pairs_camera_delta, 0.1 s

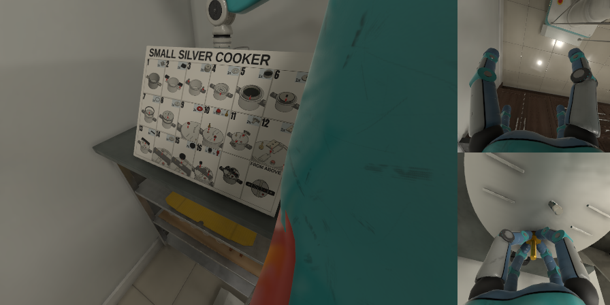R -21 -238 571, 0 79 62, -77 40 -50, 11, tips 0 -12 122, 13 0 122, 0 13 122, -14 0 122. L -344 249 -99, 0 79 61, 87 -31 40, 126, tips 0 73 123, 73 0 123, 0 -73 123, -73 0 123. Base. Head -60 38. Camera 291, 0 -79 -62

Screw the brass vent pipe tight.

R: position x=-2 y=-1 z=-1 rotation rx=+0.0 ry=+1.2 rz=+0.9 grip=-11 thumb thumb_x=+0 thumb_y=+19 thumb_z=-12 index index_x=-28 index_y=+0 index_z=-21 middle middle_x=+0 middle_y=-26 middle_z=-20 ring ring_x=+27 ring_y=+0 ring_z=-20 | L: position x=+0 y=+0 z=+0 | head pan=+0.2 tilt=+0.0
